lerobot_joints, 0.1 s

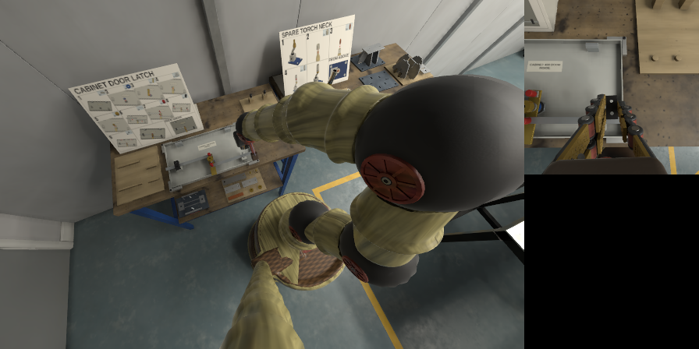R joints -10 -25 40 123 -22 18 31, 453 40 94, 42 -5 -91, -5 -100 3, 19. Torso joints 148. Base. Camera 25 166 755, 36 -18 -92, -44 -90 0
{"j1.pos": -9.6, "j2.pos": -24.9, "j3.pos": 39.9, "j4.pos": 123.5, "j5.pos": -21.5, "j6.pos": 18.5, "j7.pos": 31.2, "grip.pos": 14, "t1.pos": 148.0, "forward.pos": 0.0, "left.pos": 0.0, "turn_left.pos": 0.0}

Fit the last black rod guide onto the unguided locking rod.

{"j1.pos": -14.3, "j2.pos": -28.5, "j3.pos": 44.2, "j4.pos": 123.9, "j5.pos": -26.7, "j6.pos": 18.3, "j7.pos": 43.0, "grip.pos": 7, "t1.pos": 147.9, "forward.pos": 0.0, "left.pos": -0.2, "turn_left.pos": 0.0}
